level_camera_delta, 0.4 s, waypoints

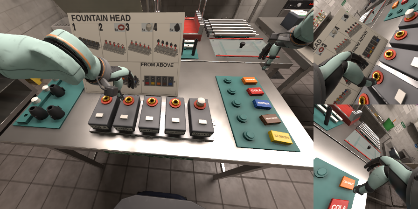R 416 291 419, 0 100 0, 35 0 94, 59, tips 13 3 105, 18 75 105, 4 75 105. L -108 293 274, 2 100 1, -42 2 -91, 43, tips 13 -12 105, 18 -67 106, 3 -67 105. Base. Head 5 37. Camera 407, -2 80 59, 100 3 0

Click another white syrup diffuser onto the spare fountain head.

R500500500500500500501t500500500i500500500m500500500 L355503513499494501500t500500500i500500500m500500500 B500500500
